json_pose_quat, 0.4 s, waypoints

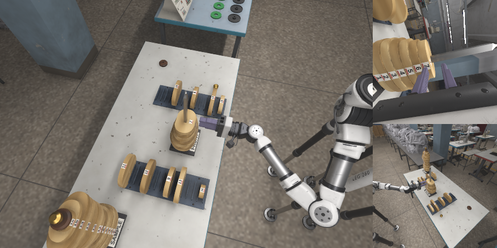R 736 55 221, 100 0 -1, 1 0 100, 31. Base. Camera 690 527 1057, 11 -47 -88, -97 -25 1
{"arm": {"position": [0.736, 0.055, 0.221], "rotation": [0.498, 0.503, 0.502, 0.497], "gripper": 0.031}, "base": [0.000, 0.000, 0.000]}

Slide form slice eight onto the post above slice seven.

{"arm": {"position": [0.719, -0.073, 0.206], "rotation": [0.394, 0.638, 0.557, 0.357], "gripper": 0.035}}
